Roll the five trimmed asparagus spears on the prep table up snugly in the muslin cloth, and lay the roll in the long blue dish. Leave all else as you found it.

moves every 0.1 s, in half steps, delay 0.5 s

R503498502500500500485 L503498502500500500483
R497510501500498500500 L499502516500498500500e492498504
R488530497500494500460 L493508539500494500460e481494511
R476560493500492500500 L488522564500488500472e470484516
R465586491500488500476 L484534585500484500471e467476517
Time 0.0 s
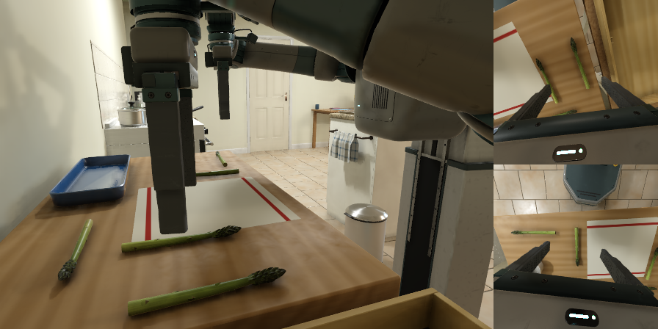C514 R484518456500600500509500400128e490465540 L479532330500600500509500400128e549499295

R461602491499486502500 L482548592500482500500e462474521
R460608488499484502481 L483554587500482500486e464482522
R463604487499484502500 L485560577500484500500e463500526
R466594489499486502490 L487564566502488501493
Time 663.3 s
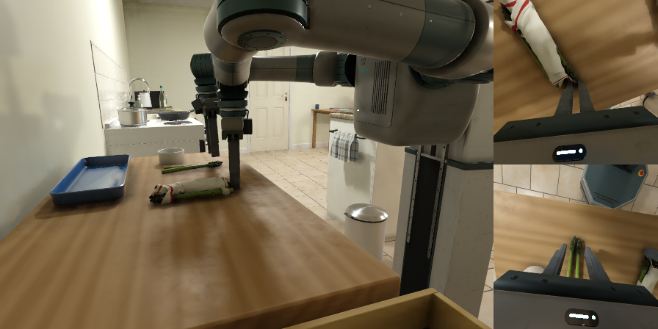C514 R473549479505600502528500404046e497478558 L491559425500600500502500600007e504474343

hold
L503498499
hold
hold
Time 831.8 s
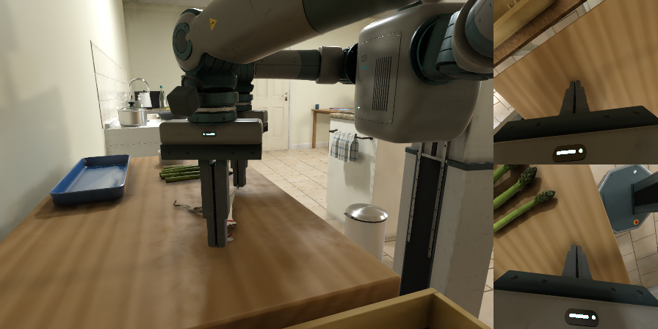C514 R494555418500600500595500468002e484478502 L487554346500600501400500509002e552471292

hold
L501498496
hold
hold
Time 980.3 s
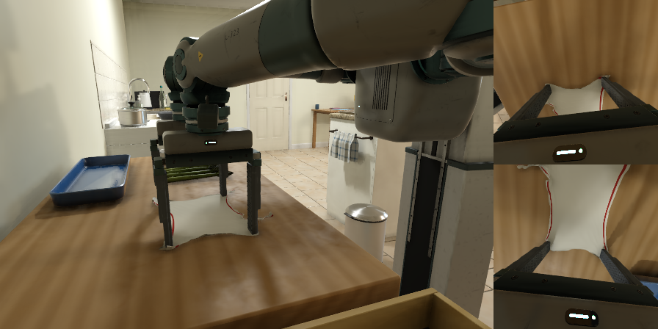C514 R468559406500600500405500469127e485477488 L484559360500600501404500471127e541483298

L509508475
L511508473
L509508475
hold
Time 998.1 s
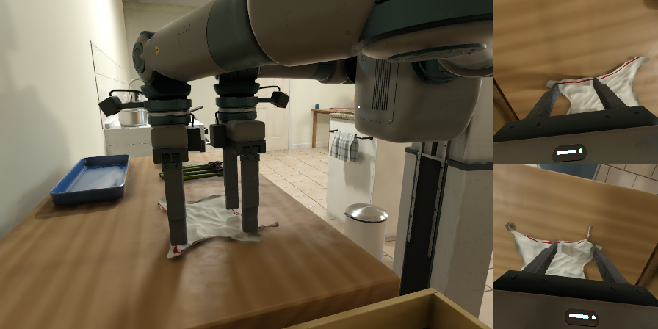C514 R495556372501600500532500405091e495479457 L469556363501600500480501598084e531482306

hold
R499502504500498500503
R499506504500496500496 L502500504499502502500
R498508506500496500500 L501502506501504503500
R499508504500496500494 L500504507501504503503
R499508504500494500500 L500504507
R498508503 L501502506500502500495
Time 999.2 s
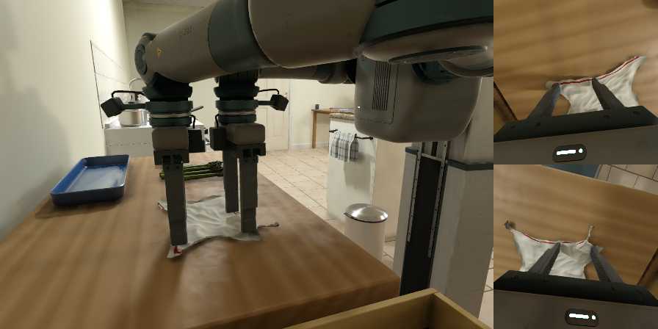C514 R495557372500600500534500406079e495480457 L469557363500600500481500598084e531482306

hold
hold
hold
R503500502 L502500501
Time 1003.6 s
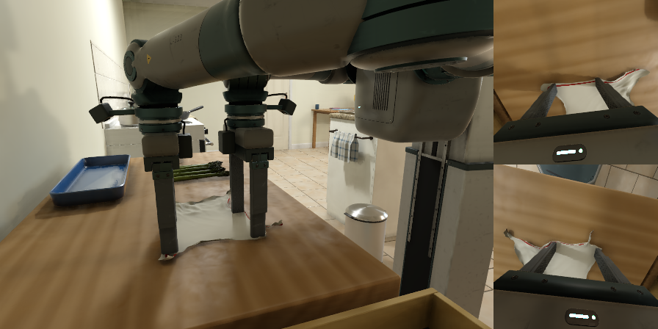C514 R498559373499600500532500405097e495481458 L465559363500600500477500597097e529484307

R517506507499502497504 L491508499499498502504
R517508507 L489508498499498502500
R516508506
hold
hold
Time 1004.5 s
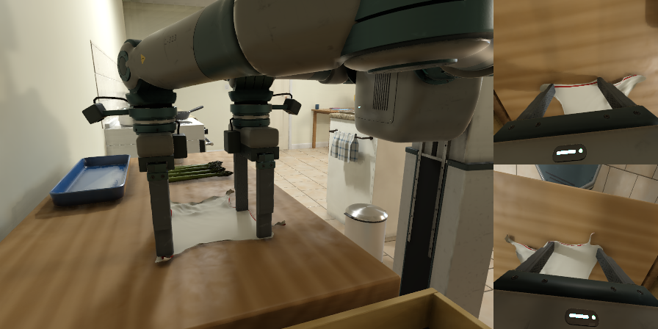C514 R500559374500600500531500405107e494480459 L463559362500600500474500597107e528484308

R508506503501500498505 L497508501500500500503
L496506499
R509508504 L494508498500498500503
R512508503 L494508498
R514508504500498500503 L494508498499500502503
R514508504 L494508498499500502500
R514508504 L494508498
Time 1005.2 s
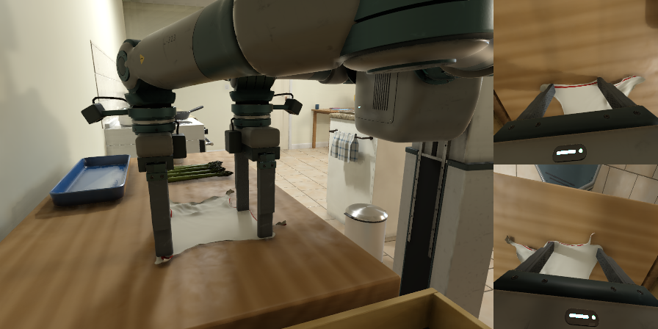C514 R501559375500600500531500405111e494480459 L463559362500600500474500597109e528484308

R511506505501500498500
R509508504
hold
hold
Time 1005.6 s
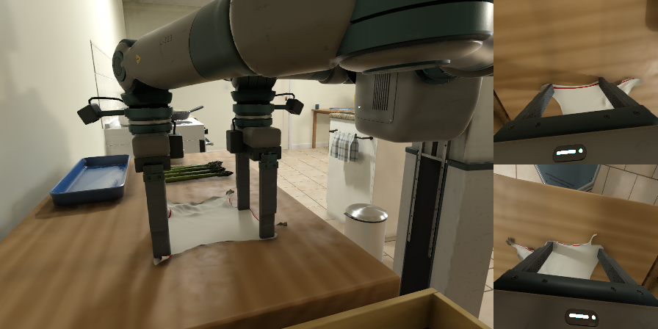C514 R501559375499600500531500405114e494480459 L462559362500600500473500596114e528484309

hold
hold
R508506503501498498505 L497506501499500502503
R509508504 L496508499
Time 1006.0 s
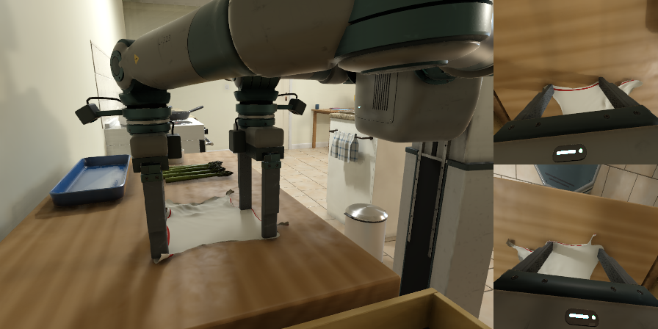C514 R502559375499600500530500405114e494480459 L461559362500600500473500596114e527484309

R512508503 L494508498499500502503
L494508498
R514508504501498498507 L494508498500500500503
R514506504 L491506499
hold
R509508504 L496508499
hold
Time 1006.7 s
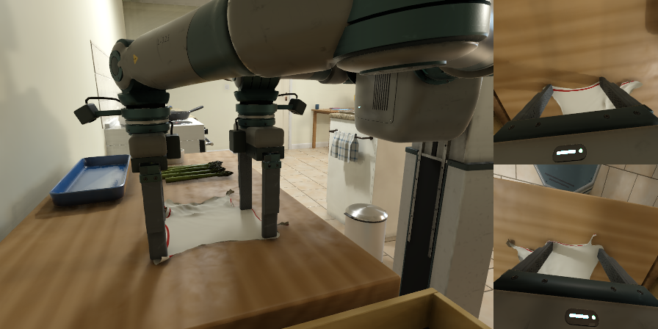C514 R502559375499600500530500405114e494480459 L461559362500600500473500596119e527484309

hold
hold
hold
R508508503501500498503 L498508499499500502505
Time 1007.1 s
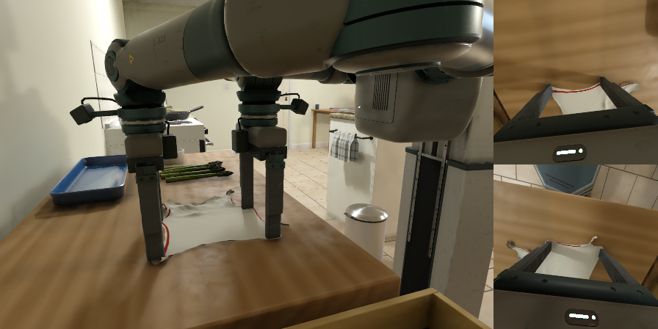C514 R503559375499600500530500405121e494480459 L460559361501600500473500596121e527484310

R509508504 L494508498
R512508503501500498503 L491508499
R514508504 L491508499
R514508504501500498503 L491508499
R514508504 L491508499
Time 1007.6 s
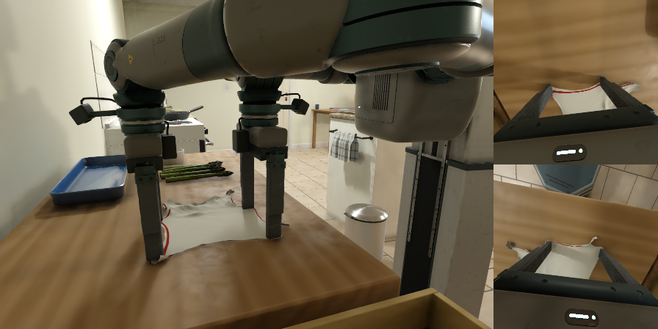C514 R504559375499600500530500405122e494480459 L460559361501600500473500596121e527484310

L492508497
R511508505 L494508498
hold
hold
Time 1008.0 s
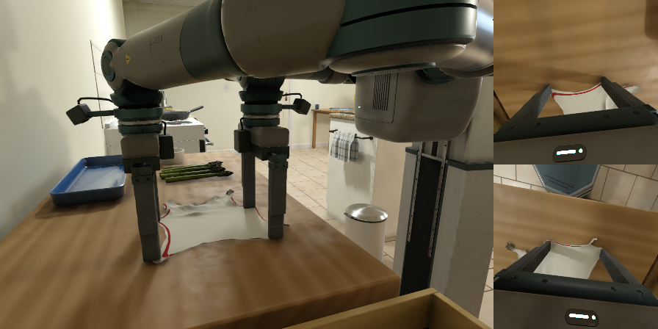C514 R505559375499600500530500405128e494480459 L459559361501600500473500596126e526484311

hold
hold
hold
hold
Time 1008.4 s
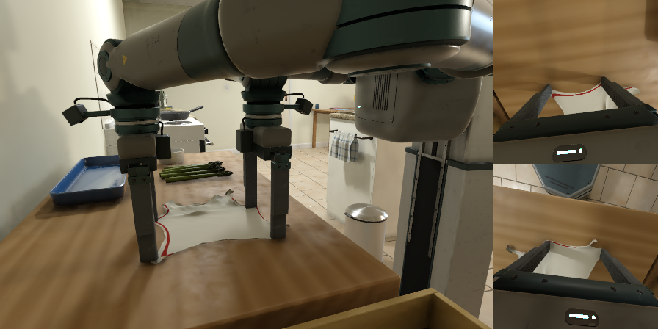C514 R505559376499600500530500404128e494480459 L458559361501600500473500596126e526484311

R509508504
R514508504
R516508506
R517508507
R516508506
R514508507
R513508506
hold
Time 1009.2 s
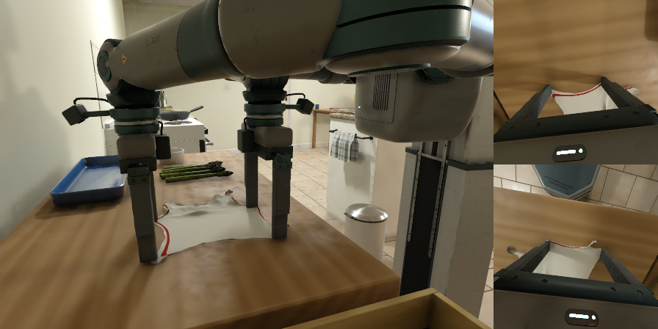C514 R506559376499600500530500405128e494480459 L458559361501600500473500596126e526484311

hold
hold
hold
R511510505
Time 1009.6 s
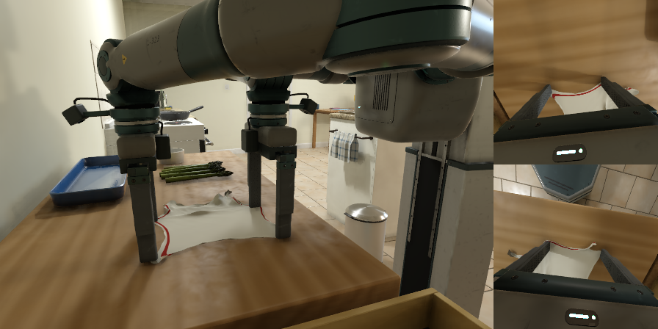C514 R508559376499600500530500405128e494480459 L458559361501600500473500596126e526484311

R514508507
R517508507
R519508508 L498510499
R517508507
R517510507499500497500 L498508499
R514508507
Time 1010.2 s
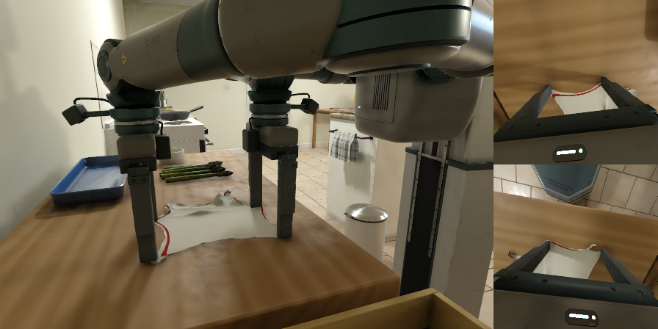C514 R508559376499600500530500405128e494480459 L458559361501600500473500596126e526484311

hold
hold
hold
hold
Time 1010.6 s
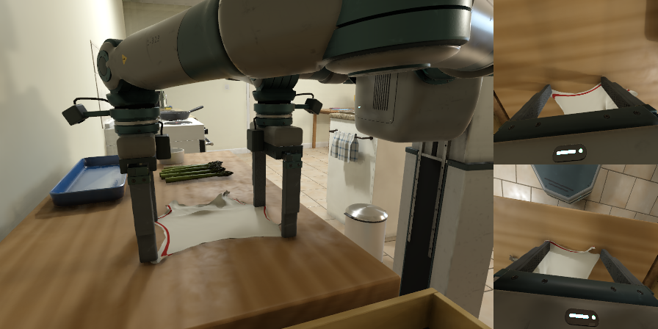C514 R510559377499600500530500405128e494480459 L458559361501600500473500596126e526484311

hold
R505508503
R503508502
R502508501
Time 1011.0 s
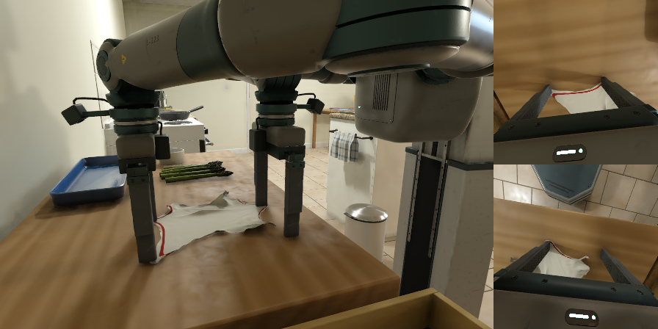C514 R511559377499600500530501405128e494480459 L457559361500600500473500596126e525484311

R500506500 L502506501
R497506501500500500500
R496506499
R491506499
R491506499
L502508501
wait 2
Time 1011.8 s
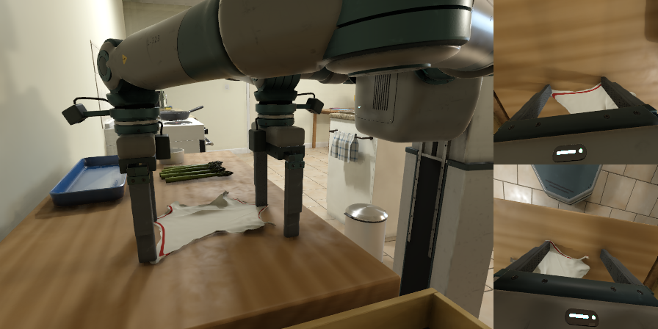C514 R511559377500600501530501405128e494480459 L457559361500600500473500596126e526484311

hold
hold
hold
hold
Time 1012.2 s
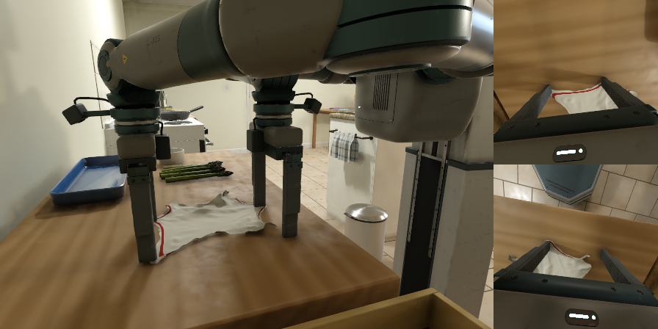C514 R510559377500600501531501405128e494480459 L457559361500600500473500596126e526484311

R497494501 L500496500
R497486501 L500488500
R499480502 L502482501
R503478502500500500491 L503478502499500502493
R504484505500494500500 L506482506499504502500
R501490506500486500484 L503490509500510500491
R496496509498480499500 L503496514500514500500
R491498513498478499491 L502498518500516500491
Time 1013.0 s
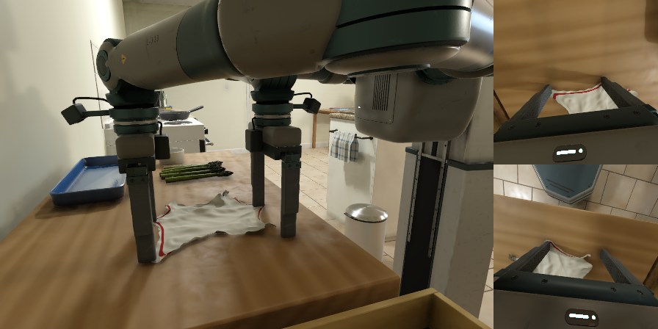C514 R509559377500600501530501405128e494479459 L457559361500600500473500596126e526484311

R487500520500478500500 L503498524500518500500
R484498523499478502491 L504498529500518500491
R481498528499478502500 L507498536500518500500
R479496532500478500491 L507498540500516500491
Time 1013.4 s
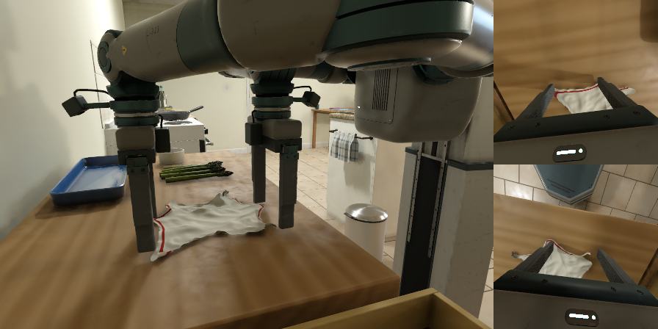C514 R509556377500600501533501406111e494478459 L457556361500600500475500597110e526483311

R476498537500478500500 L508498546500516500500
R473498540500476500491 L507498550500516500491
R471500543500478500500 L510500557500516500500
R470502545500478500491 L511500560500516500490e476498529
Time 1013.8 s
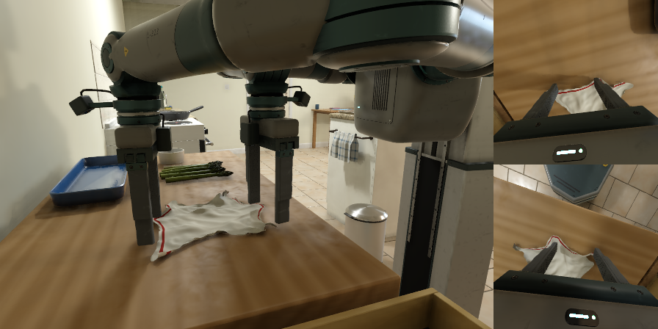C514 R507556380500600500545500411093e492478462 L457556364500600500485500599092e524483312

R468502548500478500500 L512498565500518500500
R468500548500478500500 L511496563500516500500
R476500537 L509496547500512500500
R488498521500492500500
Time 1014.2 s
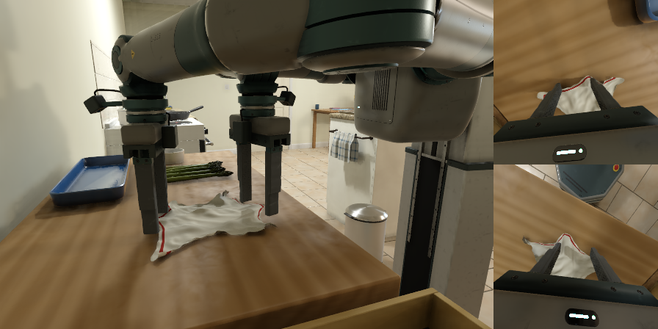C514 R503556385500600500557500418075e490478469 L458556371500600500495500600074e522483315

hold
hold
hold
hold
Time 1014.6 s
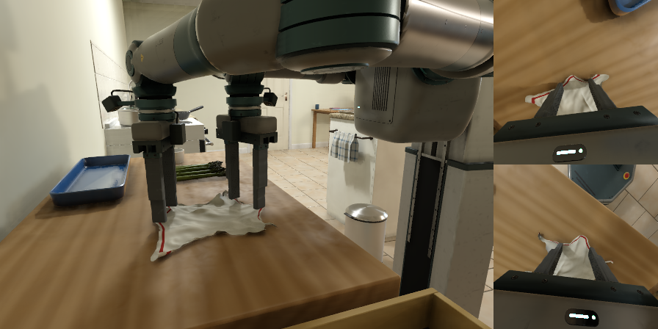C514 R497556393500600500567500426066e487478476 L459556382500600500504500600064e518483320

hold
hold
L501498503
hold
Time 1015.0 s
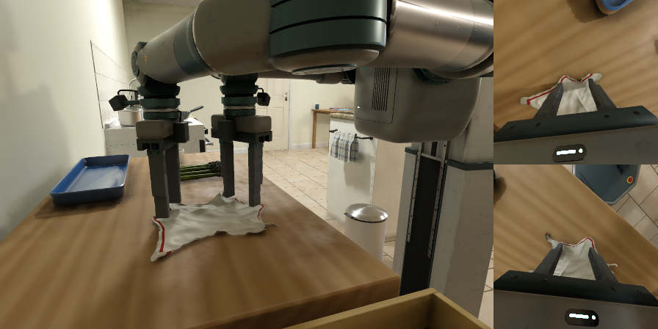C514 R495556395500600500570500428066e487478479 L460556384500600500507500600064e517483321

hold
L501498503
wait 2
R501500503 L503498502500498500500
R498502503 L503500502500496500503
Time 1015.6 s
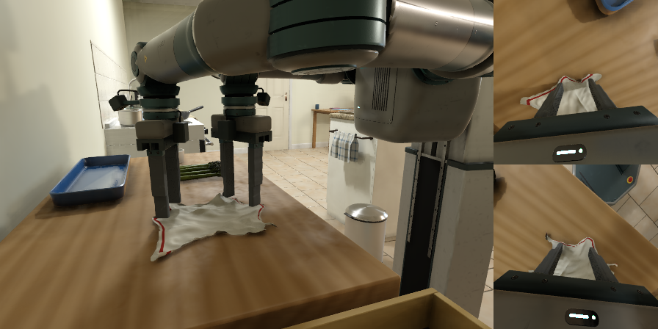C514 R495556395500600500570500428066e487478479 L460556385500600500507500600064e516483322

R497504505500498500500 L505502503500496500500
R498504506 L505502503500496500495
R498504506 L506502502500496500500
L506502502500496500500
hold
R501500503 L503500502500498500500
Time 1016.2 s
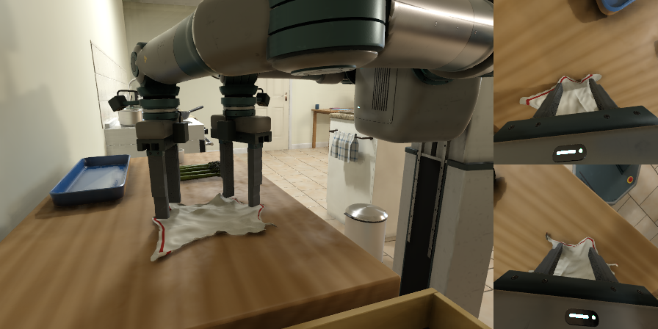C514 R495557395500600500570500428066e487478479 L460556385500600500506500600067e516483322

hold
L502498501
hold
hold
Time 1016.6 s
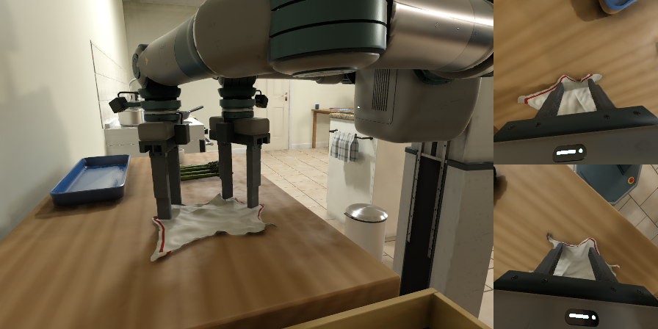C514 R494557396500600500570500429066e487479479 L461557385500600500504500600062e517483321

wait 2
R503500502 L501500503
R503502502 L501504503
R502506501 L503508502
R502508501 L503510502
R502510501 L503510502
R502510501 L502510501
R501510503 L502510501
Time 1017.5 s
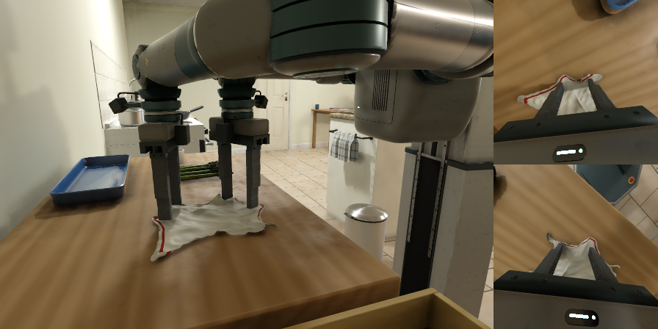C514 R494558396500600500570500429066e487479480 L461557385500600500503500600062e517484321

hold
R501508503
hold
L502508501
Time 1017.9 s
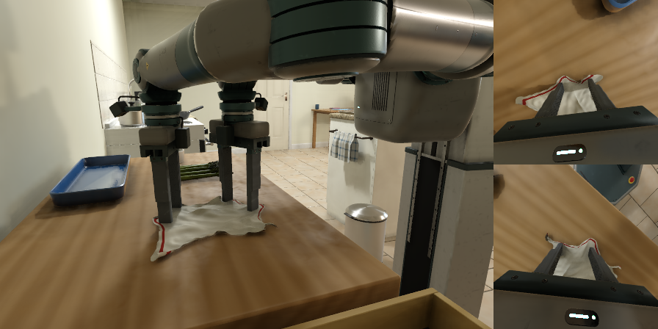C514 R494559395500600500570500429066e487480479 L461559385500600500503500600062e517485321

hold
hold
hold
R502506504500502500505 L501508503500498500505
R504506505500506500500 L499506502500494500500
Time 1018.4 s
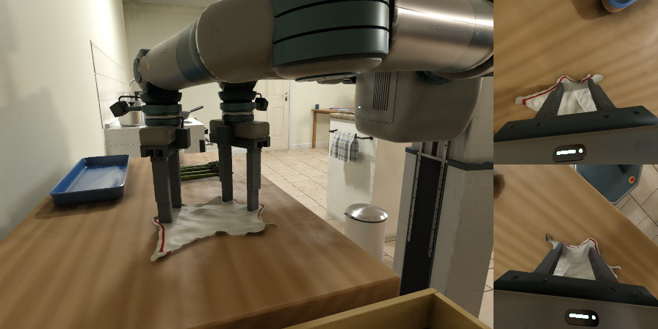C514 R494559395500600500570500429066e487480479 L461559385500600500503500600062e517485321

R504506508500510500500 L498506503500492500500
R504506508500514500497 L497506505500490500500
R506506509500514500500 L497506505500490500500
R506506509500514500503 L495506504500490500500
R504506508500512500500 L495508504500492500500
L498506503500494500505
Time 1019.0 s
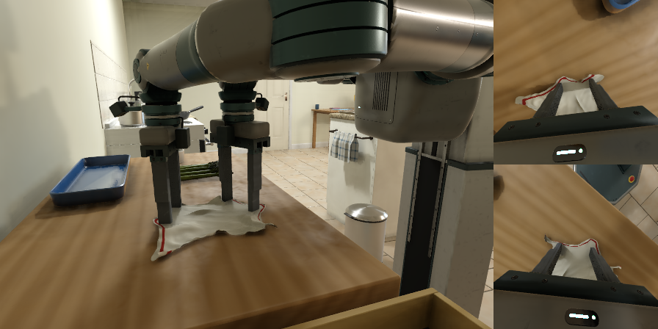C514 R494559396500600500569500427071e487480479 L460559385500600500501500600067e517485322

hold
R502508504
L502506501500500500497
hold
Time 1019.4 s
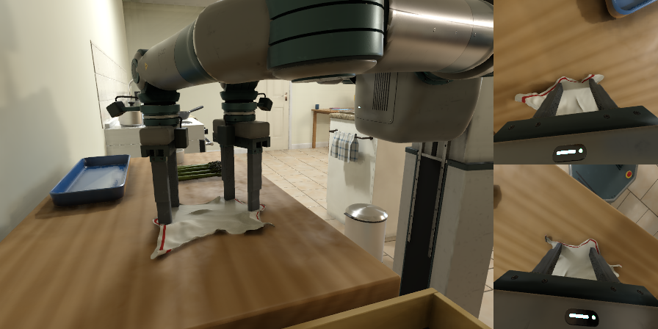C514 R495559396500600500563500422071e486480480 L460559385500600500496500600067e516485322

hold
hold
hold
R502506504500504500506 L499506502500498500500
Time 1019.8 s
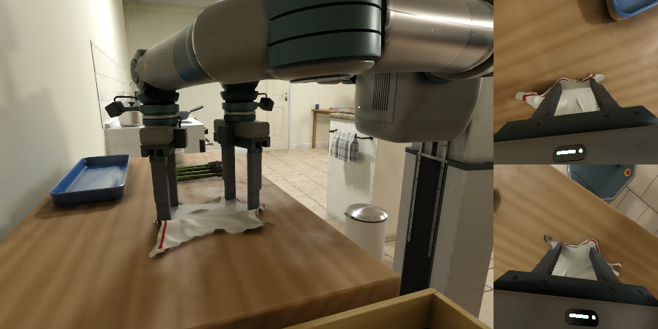C514 R495559397500600500561500421071e486480480 L459559386500600500494500600071e516485323

R504506505500508500500 L497508501500496500506
R506508506500512500500 L496508502500494500505
R506508506500514500497 L494506501500492500500
R506506506501514498500 L494506501500490500503
R506508506501514498500 L494508501500490500500
R506508506500510500504 L496508502
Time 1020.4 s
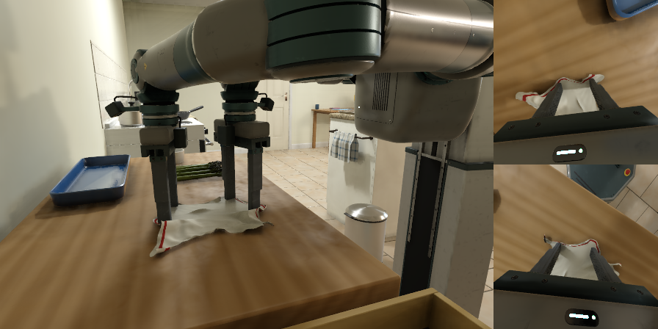C514 R495559397500600500560500420077e486480480 L459559386500600500493500600069e516485323

R506506506500506500500
R504506505 L497506501
hold
hold
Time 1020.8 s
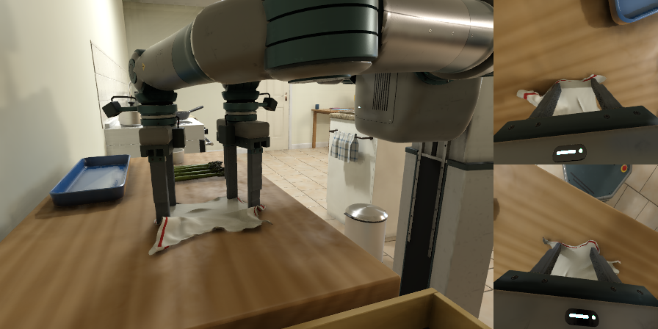C514 R496559397500600500554500416074e486480481 L458559386500600500489500599076e515485323

hold
hold
hold
R502508504500502500503 L499506502499498502506
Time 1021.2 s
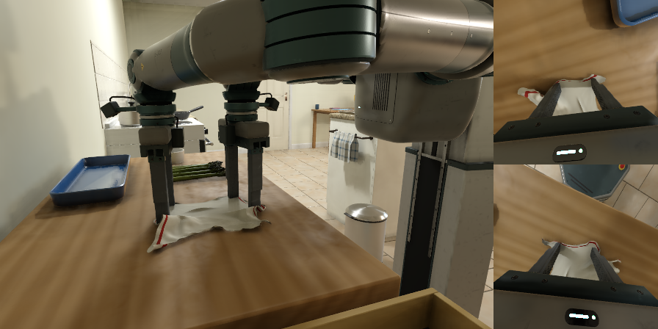C514 R496559398500600500551500414078e486480481 L458559386500600500487500599077e515485324

R503508507500506500500 L498508503499494502500
R506508509500510500503 L495508504500492500500
R506506509500510500500 L495506504500492500500
R506506509501510498503 L494506506500492500500
R508508510501510498500 L494506506500492500500
R506508509501510498500
L498508503500496500505
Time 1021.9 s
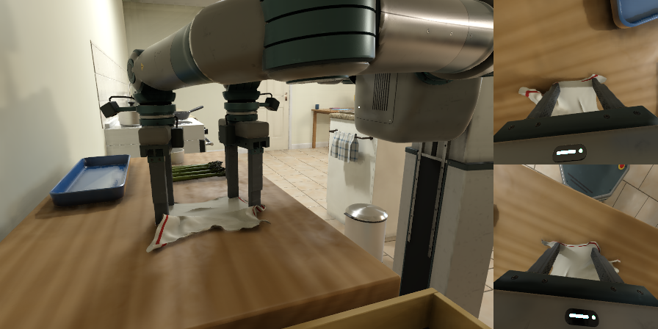C514 R496559398500600500550500413080e486480481 L458559386500600500486500599082e515485324

hold
hold
L500508500499500502497
hold
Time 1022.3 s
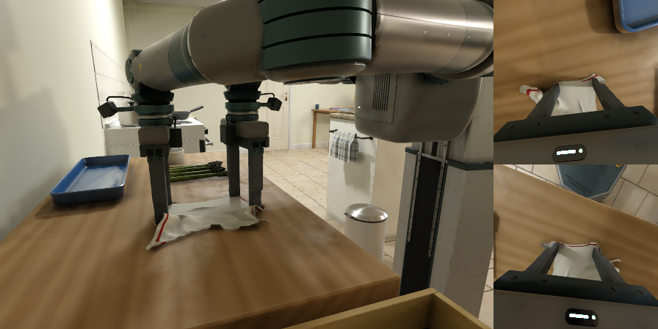C514 R497559399500600500545500411085e486480482 L457559386500600500481500598082e514485325

hold
hold
hold
hold
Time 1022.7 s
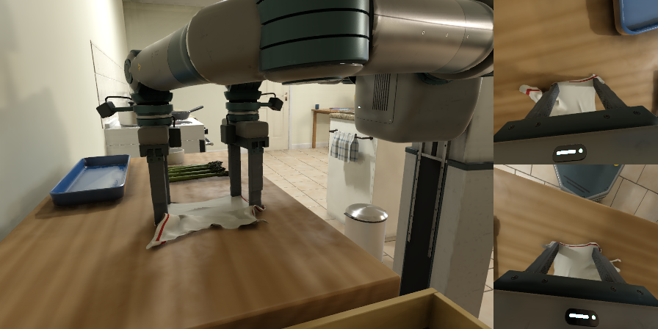C514 R497559399500600500542500409085e486480482 L456559387500600500480500598087e514485325

R504506505500500500505 L500508500500500500505
R506508506500502500500 L497506501500498500500
R506508506 L497508501500498500503
R507508507500504500497 L496508499
R507506507 L496506499500498500500
R507508507 L494506498
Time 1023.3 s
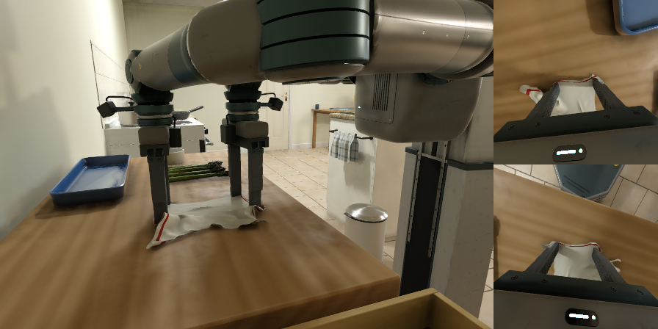C514 R497559399500600500542500409086e486480482 L456559387500600500480500598084e514485325

R507508504501502498504
R507508504 L496508499499498502505
hold
L500508500500500500497
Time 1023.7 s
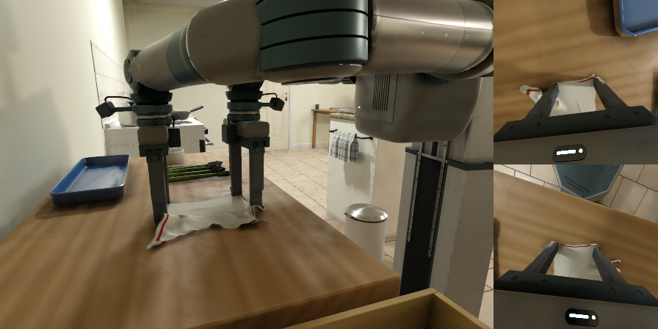C514 R498559399499600500541500409086e486480482 L456559387500600500479500598087e514485325

L500508500500500500500
hold
hold
hold
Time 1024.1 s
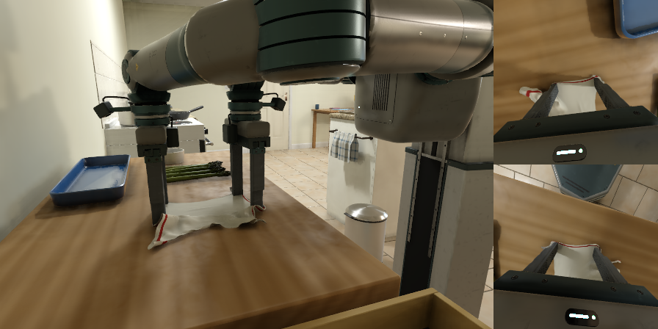C514 R498559400500600500540500408090e486479483 L455559387500600500478500598092e514486326

hold
R507508504500502500505
L498508499500498500505
R508506506 L496506499500498500504
R510508507501502498497
R511508505501504498500 L494508498499498502500
R511508505501504498504 L494508498
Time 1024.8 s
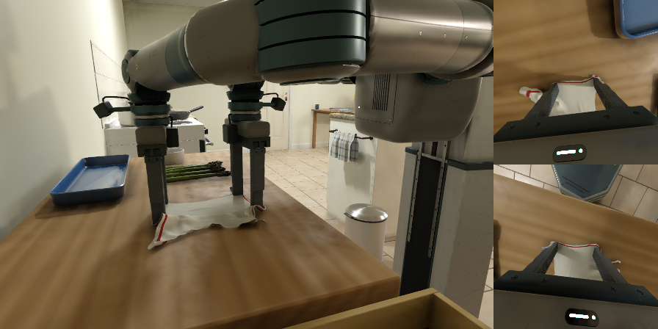C514 R498559400500600500540500408090e486479483 L455559387500600500478500598088e514486326

hold
L496506499500498500505
hold
hold
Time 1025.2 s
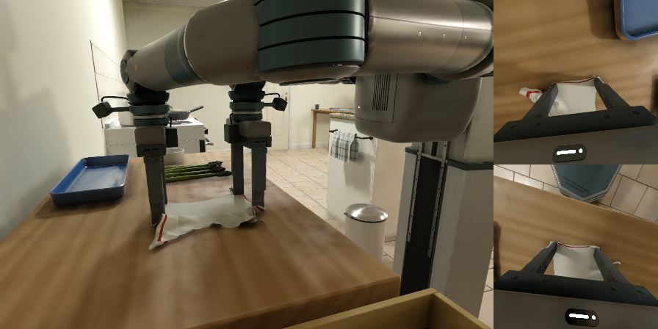C514 R499559400499600500539500408091e486479483 L455559387500600500478500597092e514486326

L498506499499500502497
hold
hold
hold
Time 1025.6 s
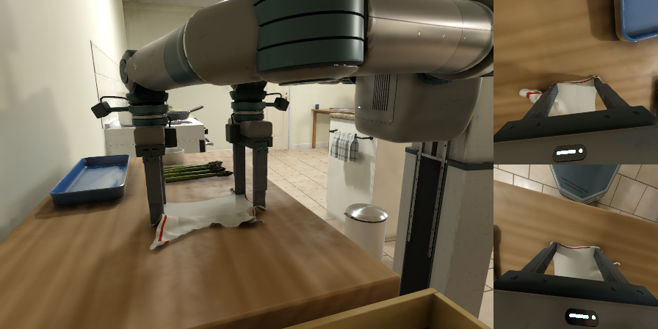C514 R499559400499600500537500407094e486479483 L454559387500600500477500597096e513486326

hold
R507506504501502498505 L500506500500500500503
R508508506 L498508499
R510508507501502498504 L497508498
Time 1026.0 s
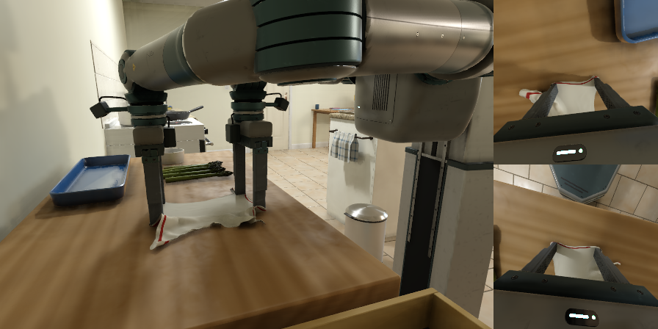C514 R499559400499600500537500407094e486479483 L454559387500600500477500597093e513486326

R510508507500502500500 L495508497
L494506498499498502504
R510508507501504498500 L494506498
L494508498
R508508506501502498505
